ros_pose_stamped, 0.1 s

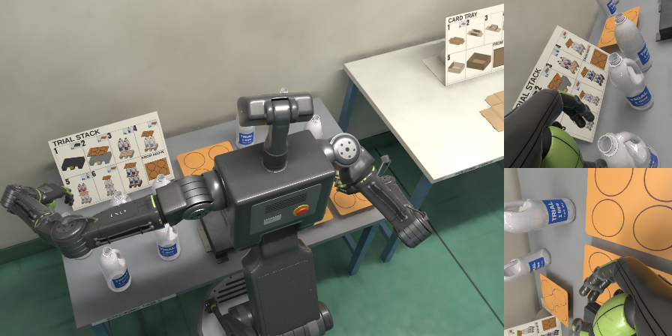R 220 -359 222, 64 77 3, 35 -26 -90, 29, tips 15 25 124, 24 69 125, 7 69 125, -10 40 66, -21 39 60. L 367 586 285, 0 -1 -100, -65 76 -1, 51, tips 15 -14 124, 24 -80 126, 6 -80 125, -10 -40 66, -21 -39 60. Base. Camera -679 392 1684, 56 -26 -79, -38 -92 4
right_pose: {position: {x: 0.2199, y: -0.3586, z: 0.2221}, orientation: {x: -0.692, y: 0.083, z: -0.387, w: 0.604}}
right_gripper: {position: 0.0292}
right_thumb: {thumb_x: 0.0152, thumb_y: 0.0247, thumb_z: 0.1244}
right_index: {index_x: 0.0238, index_y: 0.0691, index_z: 0.1254}
right_middle: {middle_x: 0.0066, middle_y: 0.0687, middle_z: 0.1254}
right_ring: {ring_x: -0.0101, ring_y: 0.0399, ring_z: 0.0663}
right_little: {little_x: -0.0212, little_y: 0.0387, little_z: 0.0598}
left_pose: {position: {x: 0.3669, y: 0.5860, z: 0.2847}, orientation: {x: -0.348, y: 0.937, z: -0.003, w: 0.001}}
left_gripper: {position: 0.0512}
left_thumb: {thumb_x: 0.0151, thumb_y: -0.0139, thumb_z: 0.1241}
left_index: {index_x: 0.0238, index_y: -0.0803, index_z: 0.1256}
left_middle: {middle_x: 0.0060, middle_y: -0.0800, middle_z: 0.1248}
left_ring: {ring_x: -0.0098, ring_y: -0.0404, ring_z: 0.0658}
left_little: {little_x: -0.0213, little_y: -0.0392, little_z: 0.0596}
base: {forward: 0.0000, left: 0.0000, turn_left: 0.000}

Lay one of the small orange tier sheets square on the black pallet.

right_pose: {position: {x: 0.1789, y: -0.3627, z: 0.1865}, orientation: {x: -0.680, y: 0.148, z: -0.380, w: 0.609}}
right_thumb: {thumb_x: 0.0152, thumb_y: 0.0250, thumb_z: 0.1244}
right_index: {index_x: 0.0238, index_y: 0.0686, index_z: 0.1256}
right_middle: {middle_x: 0.0064, middle_y: 0.0695, middle_z: 0.1254}
right_ring: {ring_x: -0.0103, ring_y: 0.0397, ring_z: 0.0668}
right_little: {little_x: -0.0209, little_y: 0.0386, little_z: 0.0595}
left_pose: {position: {x: 0.3671, y: 0.5860, z: 0.2847}, orientation: {x: -0.348, y: 0.937, z: -0.003, w: 0.000}}
left_thumb: {thumb_x: 0.0152, thumb_y: -0.0137, thumb_z: 0.1241}
left_index: {index_x: 0.0237, index_y: -0.0804, index_z: 0.1259}
left_middle: {middle_x: 0.0060, middle_y: -0.0802, middle_z: 0.1249}
left_little: {little_x: -0.0215, little_y: -0.0392, little_z: 0.0593}
base: {forward: 0.0000, left: 0.0002, turn_left: 0.000}
